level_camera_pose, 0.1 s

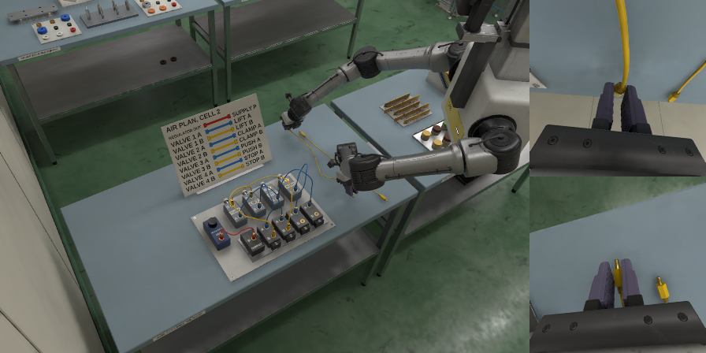R 164 1368 1501, -23 91 34, 87 4 49, 14. L 411 1369 1124, 23 91 -34, 87 -4 48, 14. Base. Camera 1422, 3 76 65, 100 -4 0
R541842625477591534587504549014 L603842531523591466587496548014 B500500500

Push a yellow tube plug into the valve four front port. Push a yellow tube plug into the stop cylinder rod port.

R542838624484596522589505544000 L602838533516596479589495545000
